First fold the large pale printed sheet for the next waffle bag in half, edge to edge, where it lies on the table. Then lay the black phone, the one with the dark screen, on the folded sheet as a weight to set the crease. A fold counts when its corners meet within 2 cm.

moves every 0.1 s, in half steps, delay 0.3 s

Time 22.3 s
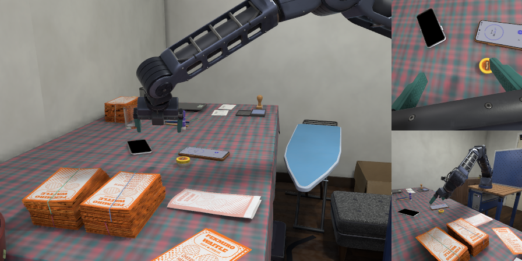C515 R466566514491574567600505508109e584472496

R439530628516482500500
R439536628516482500500
R441542615514484501500
R448540604513486502500
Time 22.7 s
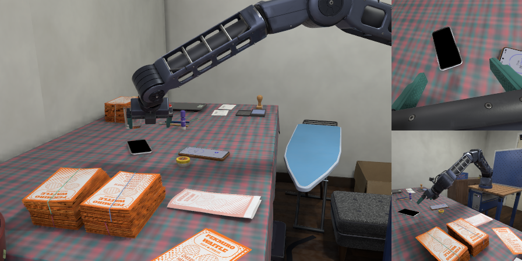C515 R456569535485567573598503518109e580480503

R458534581510488501500
R469526561
R482516536505494501500
hold
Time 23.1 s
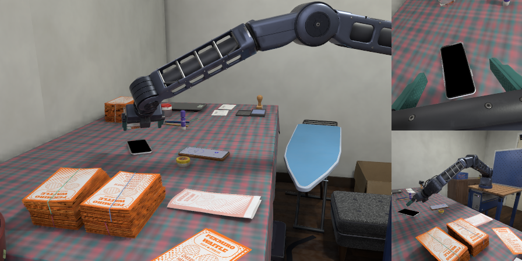C515 R447575553479561576596501526109e577492510

hold
hold
hold
R495522508
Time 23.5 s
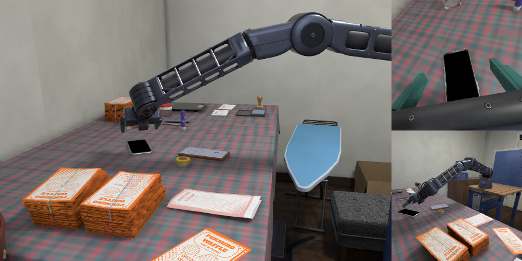C515 R444578559476559577596501530109e575499513

R493546516500502500500
R492564521
R492564521
R493556516
R493550511
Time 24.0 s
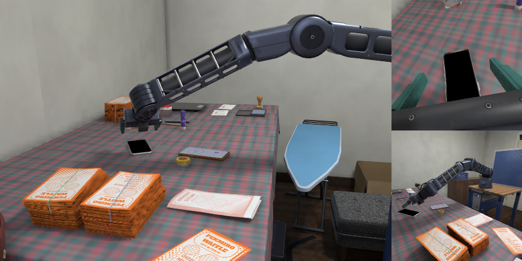C515 R443580560476559577596501530109e575501514

R495544508
R497540507
R498526504
hold
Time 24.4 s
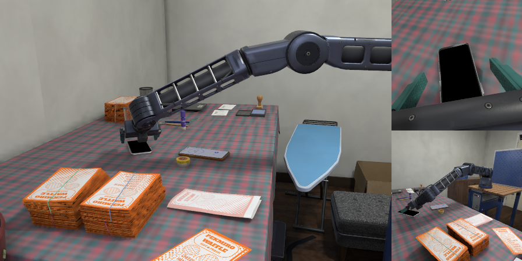C515 R442590563476559577596501529109e573512515

hold
R500500500500500500494
hold
R500500500500500500494
